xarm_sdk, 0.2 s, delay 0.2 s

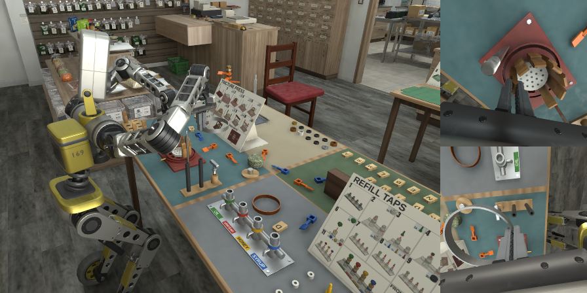R 318 -377 299, 0 0 -100, -100 4 0, 3. L 379 -43 109, 0 0 -100, 44 -90 0, 8. Base. Camera -343 -1265 817, 57 67 -48, 76 -65 0
right.set_servo_cartesian([318.0, -377.1, 299.0, -179.9, 0.1, -92.4])
right.set_gripper_position(22)
left.set_servo_cartesian([378.7, -42.9, 109.0, 180.0, 0.0, 26.3])
left.set_gripper_position(62)
base.move(0.0, 0.0, 0.0)

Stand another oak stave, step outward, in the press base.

right.set_servo_cartesian([318.0, -377.0, 299.3, -179.8, 0.1, -92.4])
right.set_gripper_position(3)
left.set_servo_cartesian([379.3, -43.7, 101.5, 180.1, 0.0, 26.3])
left.set_gripper_position(0)
